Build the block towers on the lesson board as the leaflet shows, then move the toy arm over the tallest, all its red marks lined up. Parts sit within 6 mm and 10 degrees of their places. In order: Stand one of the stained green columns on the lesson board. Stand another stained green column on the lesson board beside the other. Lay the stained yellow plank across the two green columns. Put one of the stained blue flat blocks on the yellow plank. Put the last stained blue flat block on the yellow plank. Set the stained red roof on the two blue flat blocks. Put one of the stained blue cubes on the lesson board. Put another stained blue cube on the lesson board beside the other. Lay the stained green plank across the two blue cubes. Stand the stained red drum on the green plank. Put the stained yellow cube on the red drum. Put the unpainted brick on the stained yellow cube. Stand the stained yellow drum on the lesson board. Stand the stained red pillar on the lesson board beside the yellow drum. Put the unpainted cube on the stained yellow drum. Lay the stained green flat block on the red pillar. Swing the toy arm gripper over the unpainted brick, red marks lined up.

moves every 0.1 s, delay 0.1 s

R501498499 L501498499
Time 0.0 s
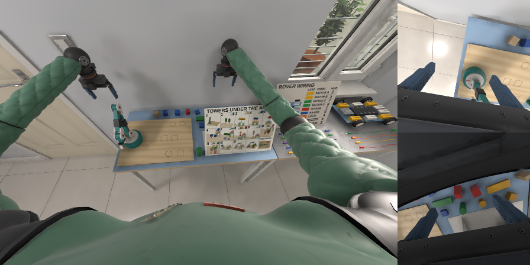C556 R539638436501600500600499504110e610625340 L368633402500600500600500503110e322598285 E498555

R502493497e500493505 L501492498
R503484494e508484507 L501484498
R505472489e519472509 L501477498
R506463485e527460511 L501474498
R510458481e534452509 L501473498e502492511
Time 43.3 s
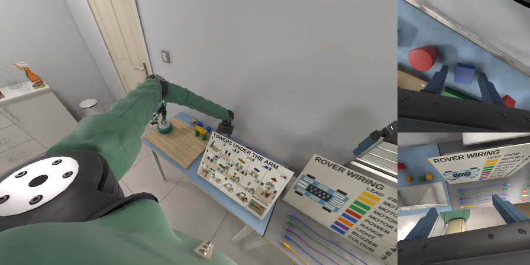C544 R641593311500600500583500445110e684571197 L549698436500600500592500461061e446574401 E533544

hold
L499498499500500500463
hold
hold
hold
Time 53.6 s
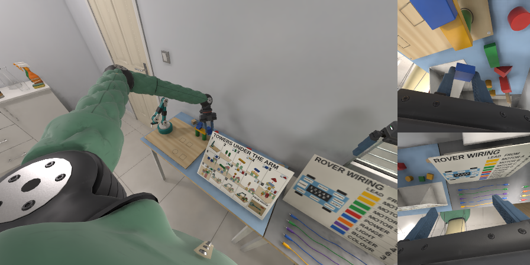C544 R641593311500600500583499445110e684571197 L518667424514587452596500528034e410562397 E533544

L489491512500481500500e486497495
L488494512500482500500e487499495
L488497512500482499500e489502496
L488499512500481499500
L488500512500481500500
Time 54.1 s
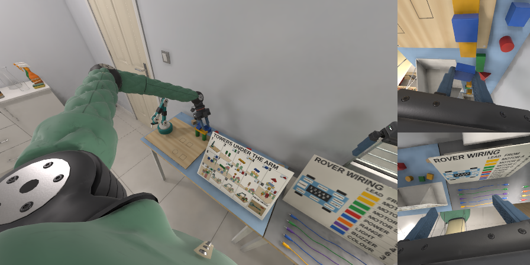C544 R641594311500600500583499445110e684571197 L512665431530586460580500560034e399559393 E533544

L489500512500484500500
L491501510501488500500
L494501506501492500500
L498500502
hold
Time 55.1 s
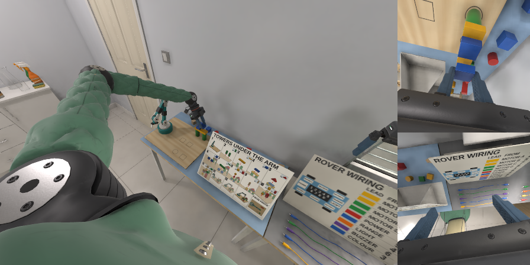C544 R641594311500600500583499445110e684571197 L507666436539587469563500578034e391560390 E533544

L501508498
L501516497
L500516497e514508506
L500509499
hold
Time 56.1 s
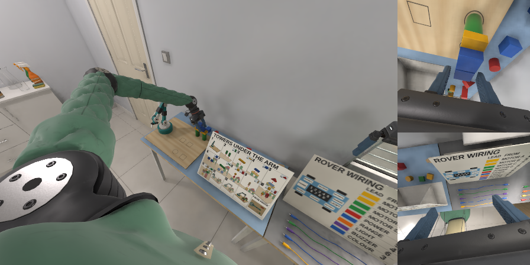C544 R641594311501600500583499445110e684571197 L507673436539586468563500577052e394562391 E533544

L500487498
L500476497501501500500
L503474495502503500500
L507479492502507501500
L512490490503511501500
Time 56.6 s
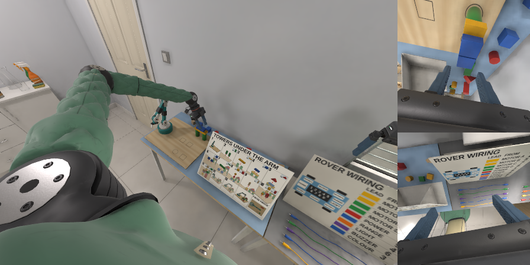C544 R641594311501600500583499445110e685571197 L508665435538587469566498575052e391560390 E533544

L516501488505514500500e524500511
L518507485506516500500
L519506484506518500503
L519505483506518500500
L518507483506518500500
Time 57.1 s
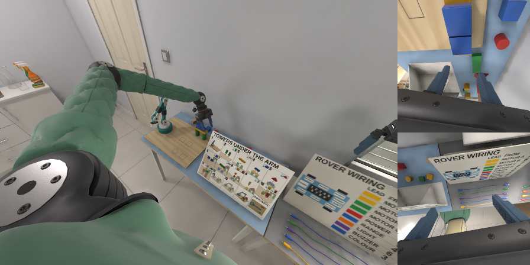C544 R641592311500600500583499445110e684571198 L517665428528590467585493553055e399557393 E533544

L520508482507519500500e532503511
L521507483507518500500e531502510
L523507484506518500500e533503510
L521508485506518500500e532505509
L522505488507518500500
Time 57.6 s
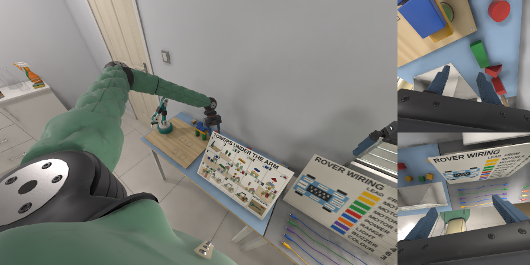C544 R641593311500600500583499445110e684571198 L529671420517594470597488520055e411558397 E533544

L521506489507518500500
L521509490506518500500
L521509491506518500500
L523507492507518500500e537504506
L524506493507518500500e537502505
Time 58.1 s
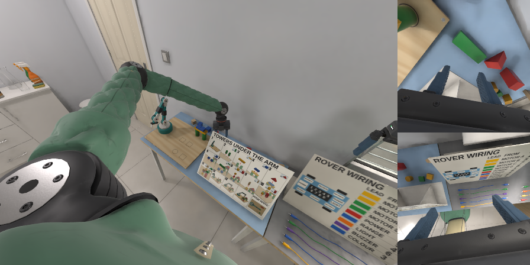C544 R641593311500600500583499445110e684571197 L540676414509597477598488484055e425560401 E533544

L524506493507518500500e537505504
L523507493506518500500e536506503
L523506494506518500500e536506502
Re500504506 L523506495507518500500e537506502
L524508495507518500500e535507500
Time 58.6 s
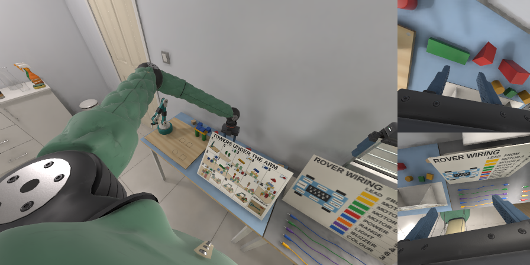C544 R641595311500600500583500445110e684572197 L553681411502599487587492451055e442561402 E533544

Re500505507 L524510494506518500500e536509499
L523506494506517500500
L520507493506516500500
L516502496505513499500
L509502498503508499500
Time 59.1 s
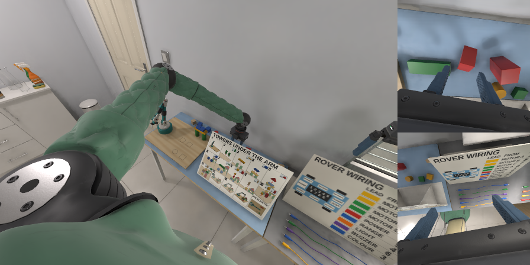C544 R641594311500600500583500445110e683571197 L566685408500600498567499426055e457561402 E533544

L503500499501504500500
hold
hold
L499509500
L499519500501499499500e512516498
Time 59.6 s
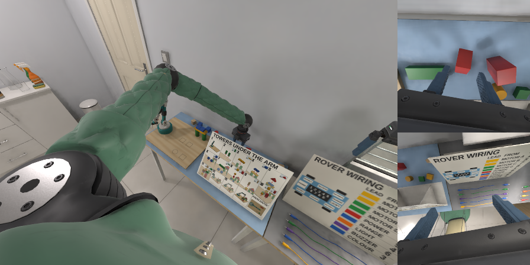C544 R640594311500600500583500445110e684571198 L568686408500600500563500422055e460562402 E533544

L498525499e512519497
L498524500e513520497
L498520500500500500500
L498514500
hold
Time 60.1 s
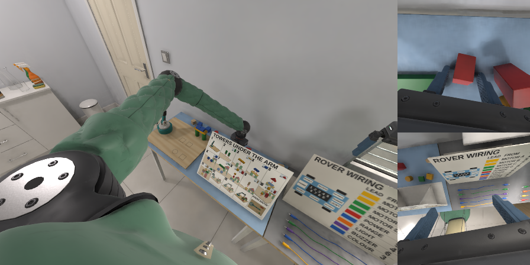C544 R640594311500600500583500445110e683571197 L567698408500600500563500422055e463569401 E533544

L498501499
L499499499500500500469
hold
hold
hold
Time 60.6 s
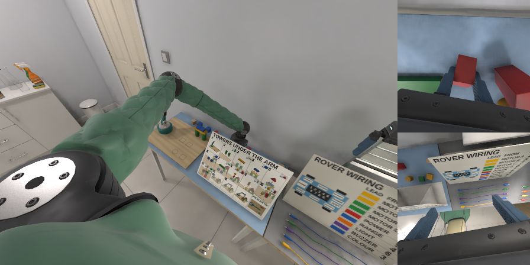C544 R641594311500600500583500445110e683571197 L568699408500600500563500422034e464570401 E533544

L498497500
L498488500
L498478501500501500500
L492469504500506500500e493486502
L484464507500511500500e485482503
L478465509500514500500e479484502
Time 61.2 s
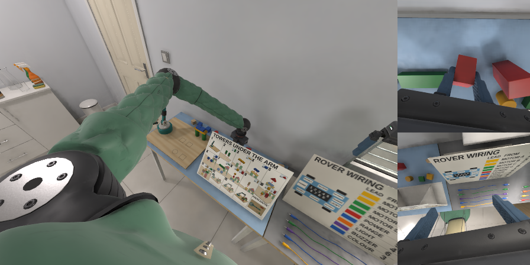C544 R640594311500600500583500445110e683571197 L566692408500600501560500420034e460565402 E533544

L475468510500517500500e478486502
L473468513500518500500e478483501
L472472512499518501500
L474470514499518500500
L472475514500518500500
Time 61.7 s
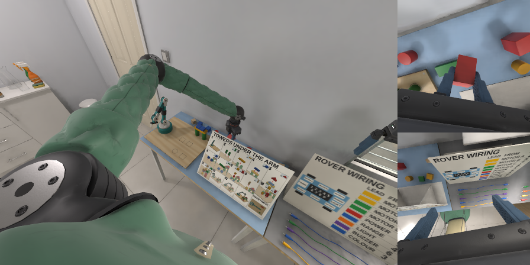C544 R641592311500600500583500445110e684571198 L554673414500600500533500406034e444552403 E533544

L470476514500519500500e477491498
L470477513500518500500
L468480512500518500500
L468486511500518500500
L468488514500518500500e479499496
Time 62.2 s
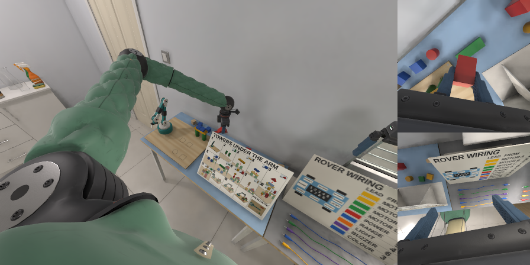C544 R641594311500600500583500445110e684571197 L538663422501600500499500400034e427548401 E533544

L467492514500518501500e482498496
L466496514500518501500e480500495
L466498514501518500500e480503495
L467501515501518500500e481505495
L467504515500518500500e485508496
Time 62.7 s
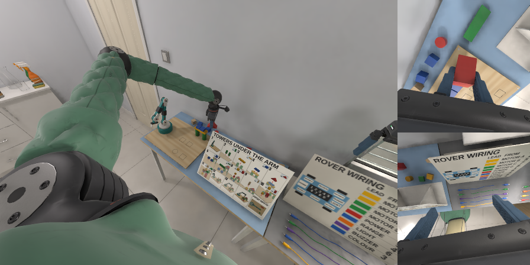C544 R641593311500600500583500445110e684571197 L521659430500600500465500406034e411546397 E533544

L467507514500517500500e486509496
L472505513500515500500e491505497
L478503511500512501500e497504499
L485502508500507501500
L493500503501503500500
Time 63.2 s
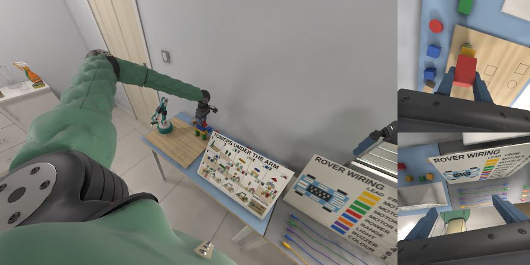C544 R641593311500600500583499445110e685571197 L505662438500600500439500421034e401547394 E533544

hold
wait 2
L500498499
hold
L501497499
hold
